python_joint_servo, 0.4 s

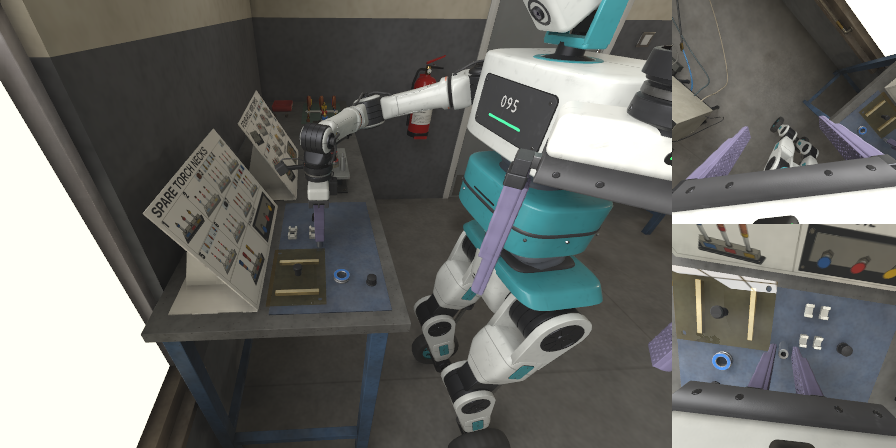R joints 69 27 -75 89 -108 94 63, 490 -120 46, 0 0 -100, -8 -100 0, 29. L joints 156 79 -121 118 -63 114 -89, 306 378 323, 0 0 -100, 76 -65 0, 128. Torso joints 384. Base. Camera 532 523 542, -11 -80 -59, -99 13 1
right.servo_j([1.208, 0.479, -1.313, 1.558, -1.893, 1.645, 1.103])
right.gripper.move(0.029)
left.servo_j([2.714, 1.375, -2.108, 2.051, -1.103, 1.993, -1.561])
left.gripper.move(0.128)
torso.move(0.384)
base.move(0.000, 0.000, 0.000)

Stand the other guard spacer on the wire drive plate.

right.servo_j([1.208, 0.479, -1.313, 1.557, -1.894, 1.644, 1.102])
right.gripper.move(0.025)
